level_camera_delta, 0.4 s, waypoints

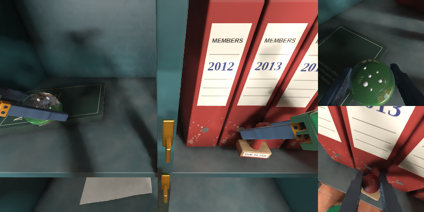R 175 212 199, -21 76 61, 95 0 32, 26. L -233 221 275, 48 69 54, 76 -2 -65, 69. Head 0 38. Camera 606, 0 61 79, 100 0 0

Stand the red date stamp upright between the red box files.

R495505506500500501474 L479501570501480502490
